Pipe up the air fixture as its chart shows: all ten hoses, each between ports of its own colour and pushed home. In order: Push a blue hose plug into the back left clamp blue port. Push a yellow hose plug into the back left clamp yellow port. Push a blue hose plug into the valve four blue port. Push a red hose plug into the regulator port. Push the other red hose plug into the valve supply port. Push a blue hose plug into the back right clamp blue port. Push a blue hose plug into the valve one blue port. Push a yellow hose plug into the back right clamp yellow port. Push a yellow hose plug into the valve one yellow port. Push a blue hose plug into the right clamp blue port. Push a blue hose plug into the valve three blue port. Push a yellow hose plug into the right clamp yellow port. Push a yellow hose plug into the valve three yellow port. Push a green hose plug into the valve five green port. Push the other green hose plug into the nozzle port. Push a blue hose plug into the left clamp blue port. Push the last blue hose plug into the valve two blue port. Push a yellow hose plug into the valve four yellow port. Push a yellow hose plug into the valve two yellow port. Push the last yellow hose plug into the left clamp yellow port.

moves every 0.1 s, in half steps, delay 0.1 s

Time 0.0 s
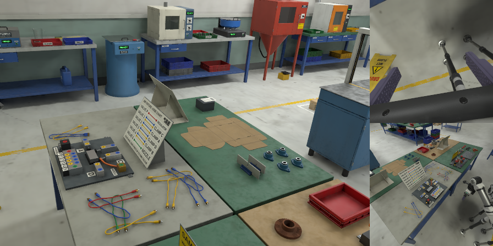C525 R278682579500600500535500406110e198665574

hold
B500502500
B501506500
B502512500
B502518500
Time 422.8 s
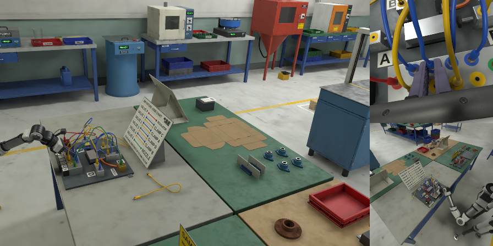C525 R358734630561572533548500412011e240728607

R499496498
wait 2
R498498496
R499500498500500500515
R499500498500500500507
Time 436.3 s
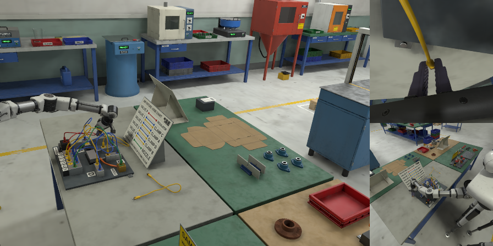C525 R372740709452583529449501414013e316671665

R513388501509506496500e486434512
R519390499512506493500e485440511
R520394502518504486500e479442511
R519400505524500479500e472446511
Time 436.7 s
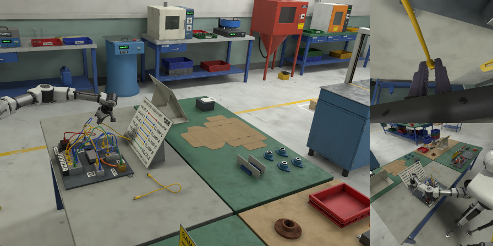C525 R376715710459582540446514417013e312658667

R517408504525494472500e466450512
R516424498523492471500e465462510
R518432497519492468500e467468509
R521438498517492467500e471474508
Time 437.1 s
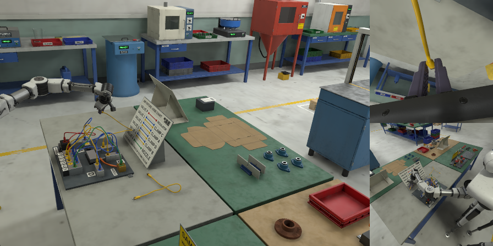C525 R380699709474582552456538418013e306650669

R518444497514492466500e466480507
R515448494513490464500
R510452494509490464500
R512450493506490463500
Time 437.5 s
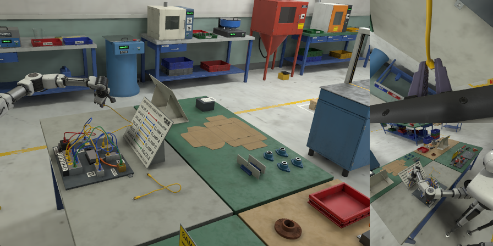C525 R382690708489581557471552420013e298646671

R511452491504490464500
R511454489502490462500
R510458487497490462500e466498506
R510460487495490463500
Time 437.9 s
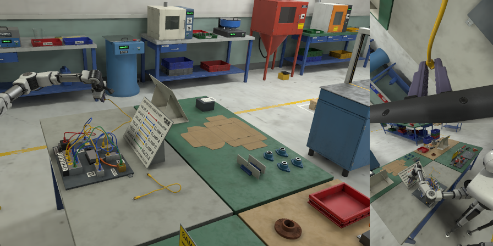C525 R385679706508581558494558419013e291646672

R510460487492490464500
R512462486490488465500
R510466487488488466500
R510470483486488467500
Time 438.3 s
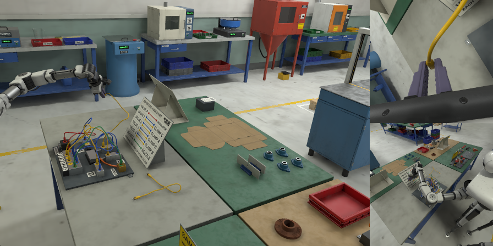C525 R387672703524581554514552416013e286648673

R506472484483486468500
R506476484481486469500
R506482482479486470500
R505486481480486472500e486522504
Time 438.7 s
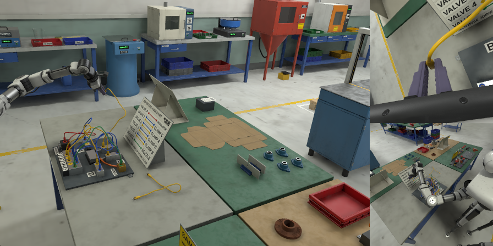C525 R388668700535581547531537412013e283653674

R503492486482488477500e488516503
R502496490488492486500
R502500495492496492500
hold
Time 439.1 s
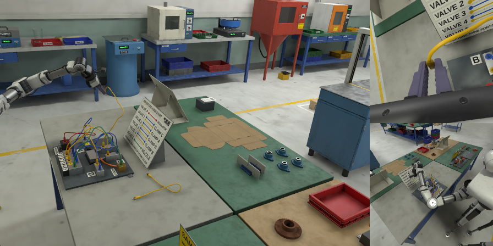C525 R389666698542581541540524412013e281656674

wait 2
B499499500
B498495500
B495489500
B493483500
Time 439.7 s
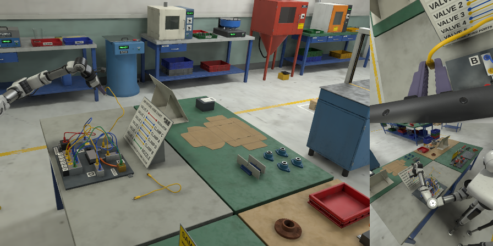C525 R388666697542581541540524412013e281656672

R500498496 B490477500
B489472500
B487467500
B485463500
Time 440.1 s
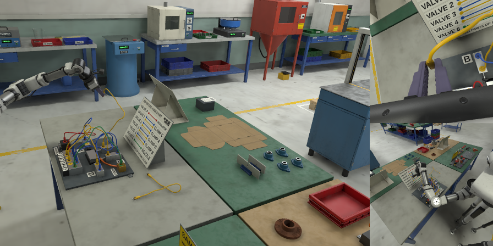C525 R388666686542581541540524412013e281656661

B483460500
B482458500
B482456501
B481455501
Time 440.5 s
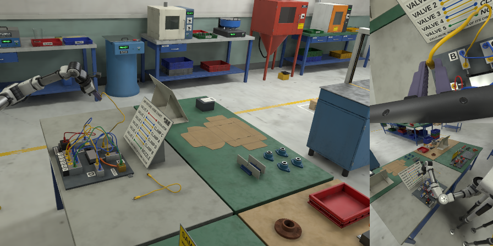C525 R388666666542581541540524412013e281656642

B481455500
B481456500
B483457500
B483459500
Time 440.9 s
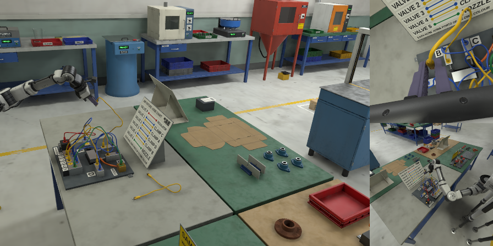C525 R387666649542581542540525412013e280656623

B485462500
B486466500
B488471500
B489476500
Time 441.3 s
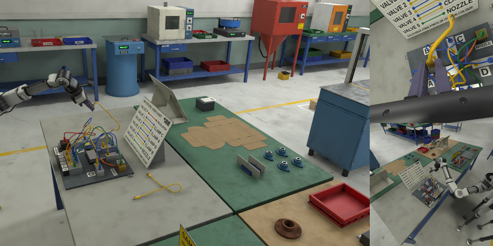C525 R387666633542581542540525412013e280656608

B492481500
B495487500
B497493500
hold
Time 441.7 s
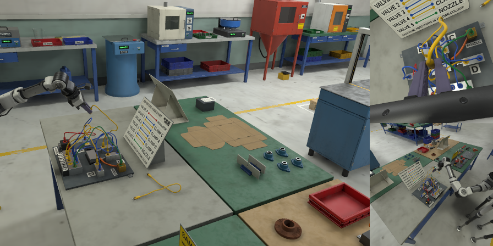C525 R387666625542581542540525412013e280656601

hold
hold
hold
hold
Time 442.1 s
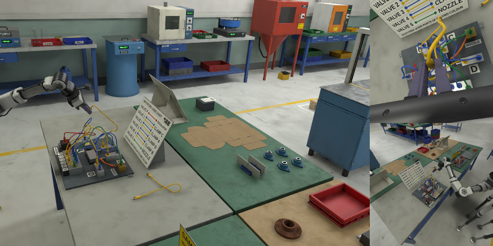C525 R387666625542581542540524412013e280656601

hold
R481510491497498497500
R459524480492496492500
R438540470490494487500
R427554465488494486500e415566494
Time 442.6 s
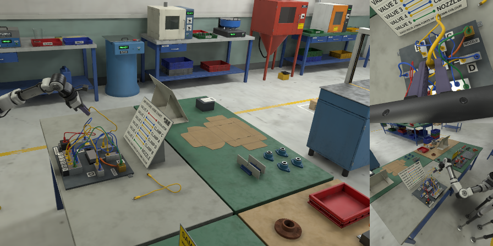C525 R382669622544580540543520412013e272662601

R426566463486492486500e412574487
R431576464486492488500e417580478
R439586467488494488500e422586469
R445596473491494489500
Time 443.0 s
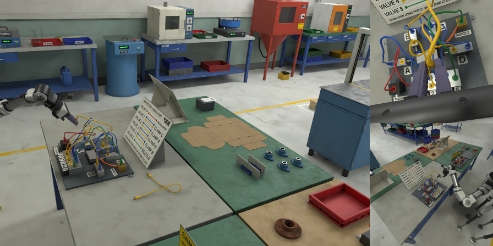C525 R367683615550579536549508413013e255678597

R454600478492494492500
R464602482495496493500
R473604487495498493500e453578448
R482608492498498494500e459570448
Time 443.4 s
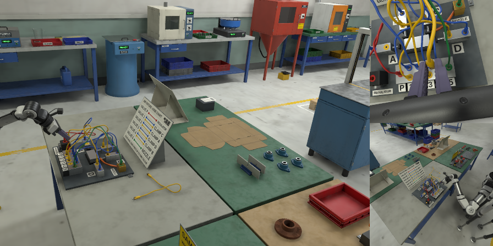C525 R359704610554577534552501415013e243696587

R496606500e478560457
R511600506e497552467
R512582508e501538476
R506558504e499526481
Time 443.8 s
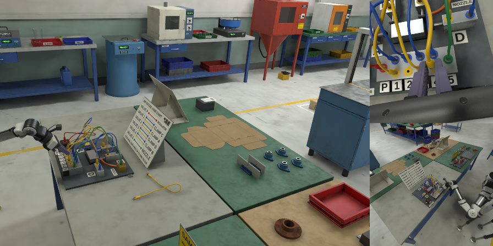C525 R359724611555576534553500415013e241707580

R500530500e495514489
R498510501
hold
hold
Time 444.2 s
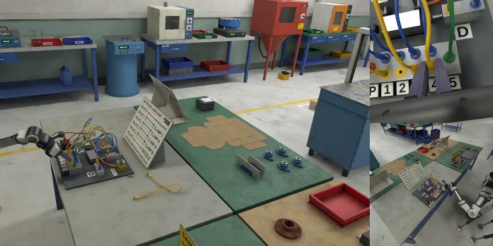C525 R359730611555576534553500415013e240709578

hold
R500504500
R500508500
R500510500
R500510500
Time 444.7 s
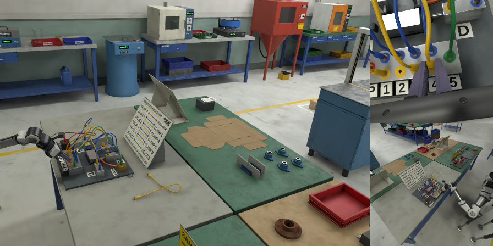C525 R359731611555576534553500415013e240709578

R500508500
R500508500
R500506500
R497506499
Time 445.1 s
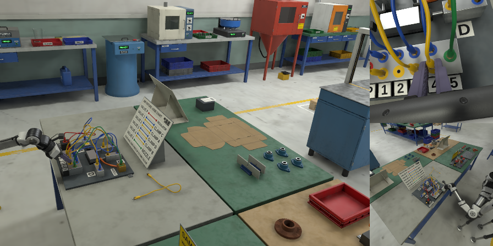C525 R359733611555576534553500415013e240710577

hold
hold
hold
R497508499
R498512501
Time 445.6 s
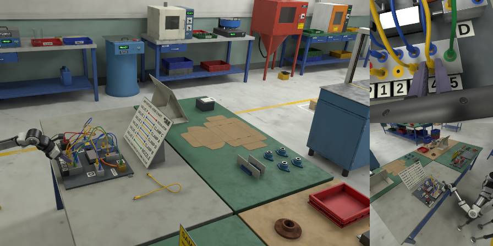C525 R359733611555576534553500415013e240711576

R498514501
R498516501
R498518501
R498520501
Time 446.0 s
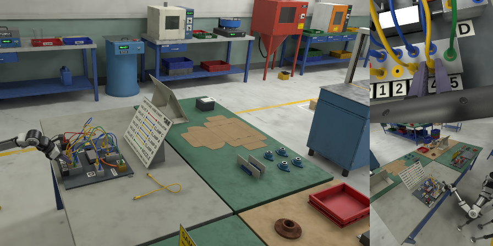C525 R359734611556575535553500415013e240711576

R498518501
R498518501
hold
R498520501
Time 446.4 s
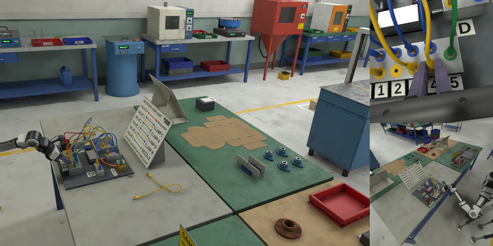C525 R359735611557575535553500415013e239712575

hold
hold
R500512500
R500506500
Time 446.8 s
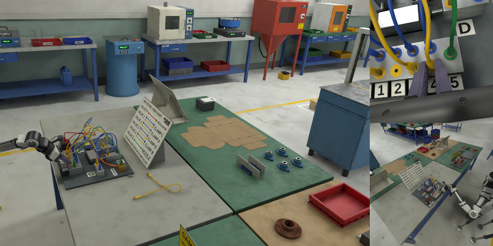C525 R359735611557575535553500415013e239712575

R500502500
R500498500
R500496500
hold
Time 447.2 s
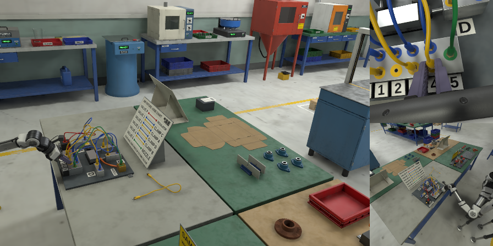C525 R359735611555576534553500415013e240711576

hold
R497498499
R499500498500500500515
R499500498500500500509
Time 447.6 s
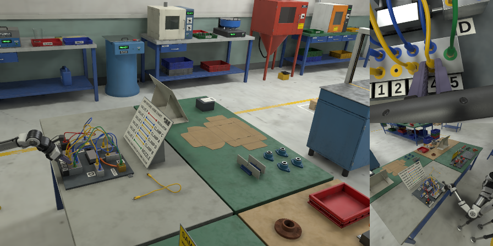C525 R359735611555577534553500415013e240711576

hold
hold
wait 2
R498498501
R491488495
